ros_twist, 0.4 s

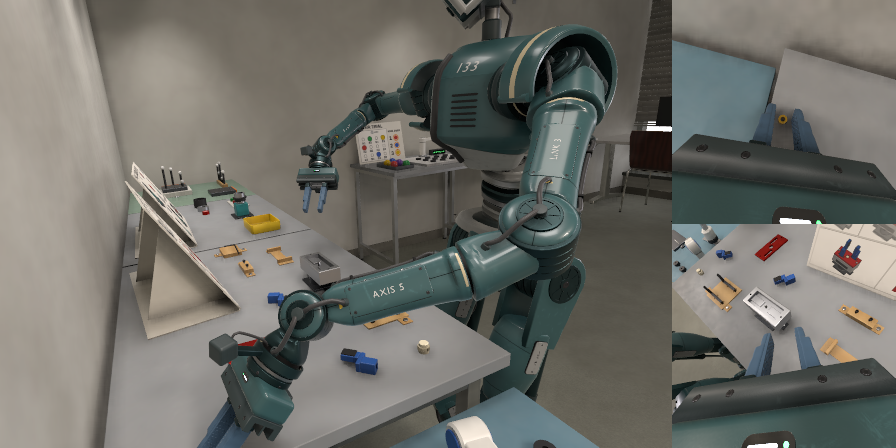R 390 -248 161, 35 64 -68, 88 -47 1, 31. L 661 366 18, 68 16 -71, 22 -98 -1, 24. Base. Camera 584 782 421, -23 -93 -28, -96 26 -7

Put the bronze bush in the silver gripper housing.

right_twist: {linear: {x: 0.000, y: 0.000, z: 0.000}, angular: {x: 0.00, y: 0.00, z: 0.00}}
right_gripper: {position: 0.031}
left_twist: {linear: {x: 0.001, y: -0.001, z: -0.001}, angular: {x: 0.00, y: 0.00, z: 0.00}}
left_gripper: {position: 0.000}
cmd_vel: {linear: {x: 0.000, y: 0.000}, angular: {z: 0.000}}
